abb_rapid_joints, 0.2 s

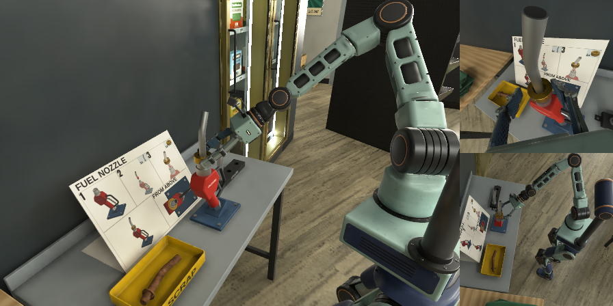R joints 45 45 69 126 -22 -2 146, 515 269 282, 41 69 -59, 87 -50 1, 73. Torso joints 380. Camera -152 719 720, 68 -56 -47, -64 -77 0
MoveAbsJ [44.9,44.9,69.4,126.4,-22.5,-2.4,145.6], vmax, fine, tool0;
g_MoveTo 72.6;
Set_torso [379.7];

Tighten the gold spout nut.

MoveAbsJ [48.4,61.1,76.3,114.7,-21.3,19.5,124.4], vmax, fine, tool0;
